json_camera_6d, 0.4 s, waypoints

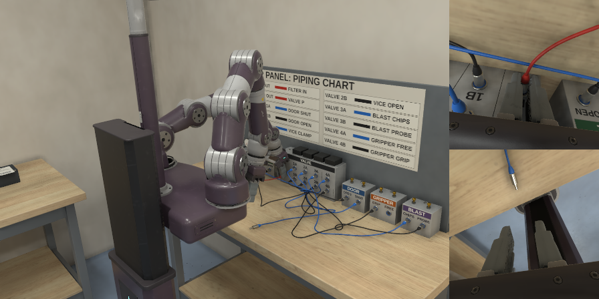R 81 165 1485, -17 96 24, 39 29 -87, 32. L 255 111 1879, 30 81 50, -63 -22 74, 12. Base. Camera 802, -6 -94 -34
{"right": {"position": [0.081, 0.165, 1.485], "rotation": [0.903, 0.056, 0.426, 0.394, 0.289, -0.872], "gripper": 0.032}, "left": {"position": [0.255, 0.111, 1.879], "rotation": [-0.716, 0.536, -0.448, -0.632, -0.225, 0.741], "gripper": 0.012}, "base": [0.000, 0.000, 0.000]}

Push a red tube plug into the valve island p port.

{"right": {"position": [0.098, 0.184, 1.502], "rotation": [0.901, 0.066, 0.429, 0.394, 0.289, -0.872], "gripper": 0.032}, "left": {"position": [0.252, 0.109, 1.877], "rotation": [-0.716, 0.535, -0.448, -0.632, -0.225, 0.742], "gripper": 0.032}, "base": [0.000, 0.000, 0.000]}
